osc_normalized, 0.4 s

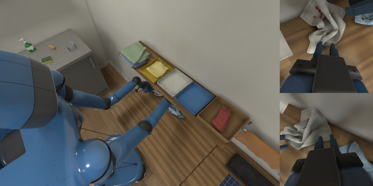R 756 13 40, 51 39 -76, 61 -79 0, 25. L 672 155 37, 48 -36 -80, -59 -80 0, 28. Base. Camera 205 -392 1138, 28 47 -84, 78 -62 -9

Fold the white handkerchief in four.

[0.034, 0.030, -0.100, 0.000, 0.000, 0.000, 0.46, 0.043, -0.029, -0.081, 0.000, 0.000, 0.000, 0.46, 0.000, 0.000, 0.000]
